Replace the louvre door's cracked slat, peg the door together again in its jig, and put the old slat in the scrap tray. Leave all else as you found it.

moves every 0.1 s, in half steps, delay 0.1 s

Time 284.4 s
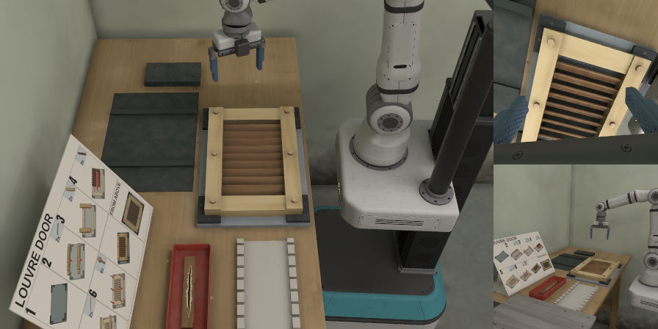C549 R495748541500600500592500538110e585668532

hold
hold
hold
hold
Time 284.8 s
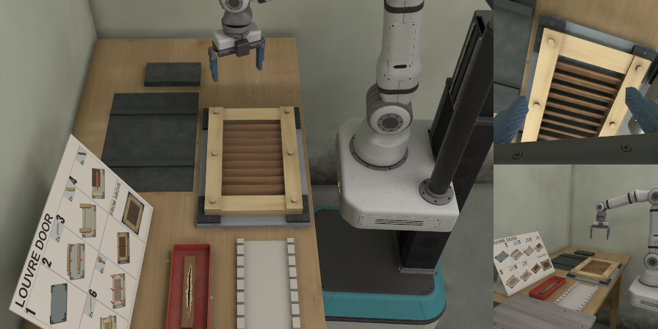C549 R495748541500600500592500538110e585668532

done
